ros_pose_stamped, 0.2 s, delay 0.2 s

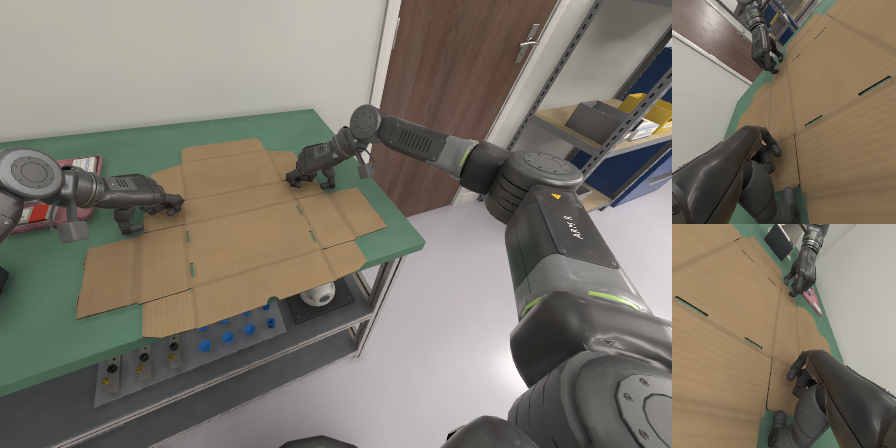R 630 -307 -2, 23 -2 -97, 40 91 7, 28, tips 15 17 107, 16 76 107, 6 43 75, -10 40 66, -21 39 60. L 666 33 -1, 22 -3 -97, -19 98 -7, 29, tips 15 -16 107, 16 -76 108, 6 -44 74, -10 -40 66, -22 -39 60. Base. Head -32 38. Camera 151 -46 442, 56 -41 -72, -52 -85 9
right_pose: {position: {x: 0.6295, y: -0.3070, z: -0.0015}, orientation: {x: 0.209, y: 0.971, z: 0.013, w: 0.115}}
right_gripper: {position: 0.0283}
right_thumb: {thumb_x: 0.0150, thumb_y: 0.0166, thumb_z: 0.1068}
right_index: {index_x: 0.0162, index_y: 0.0762, index_z: 0.1074}
right_middle: {middle_x: 0.0061, middle_y: 0.0435, middle_z: 0.0746}
right_ring: {ring_x: -0.0098, ring_y: 0.0401, ring_z: 0.0661}
right_little: {little_x: -0.0214, little_y: 0.0393, little_z: 0.0597}
left_pose: {position: {x: 0.6656, y: 0.0333, z: -0.0008}, orientation: {x: -0.100, y: 0.989, z: -0.025, w: 0.110}}
left_gripper: {position: 0.0288}
left_thumb: {thumb_x: 0.0152, thumb_y: -0.0160, thumb_z: 0.1073}
left_index: {index_x: 0.0162, index_y: -0.0761, index_z: 0.1079}
left_middle: {middle_x: 0.0062, middle_y: -0.0435, middle_z: 0.0742}
left_ring: {ring_x: -0.0101, ring_y: -0.0402, ring_z: 0.0661}
left_little: {little_x: -0.0217, little_y: -0.0392, little_z: 0.0595}
base: {forward: 0.0000, left: 0.0000, turn_left: 0.000}
head: {pan: -0.552, tilt: 0.663}

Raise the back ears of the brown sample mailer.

right_pose: {position: {x: 0.6208, y: -0.3027, z: -0.0041}, orientation: {x: 0.209, y: 0.971, z: 0.015, w: 0.111}}
right_gripper: {position: 0.0267}
right_thumb: {thumb_x: 0.0190, thumb_y: 0.0186, thumb_z: 0.1058}
right_index: {index_x: 0.0155, index_y: 0.0765, index_z: 0.1081}
right_middle: {middle_x: 0.0061, middle_y: 0.0435, middle_z: 0.0739}
right_little: {little_x: -0.0209, little_y: 0.0393, little_z: 0.0597}
left_pose: {position: {x: 0.6559, y: 0.0306, z: -0.0019}, orientation: {x: -0.099, y: 0.989, z: -0.027, w: 0.107}}
left_gripper: {position: 0.0204}
left_thumb: {thumb_x: 0.0158, thumb_y: -0.0220, thumb_z: 0.1064}
left_index: {index_x: 0.0172, index_y: -0.0688, index_z: 0.1058}
left_middle: {middle_x: 0.0062, middle_y: -0.0435, middle_z: 0.0712}
left_ring: {ring_x: -0.0100, ring_y: -0.0402, ring_z: 0.0631}
left_little: {little_x: -0.0207, little_y: -0.0392, little_z: 0.0575}
base: {forward: 0.0000, left: 0.0002, turn_left: 0.000}
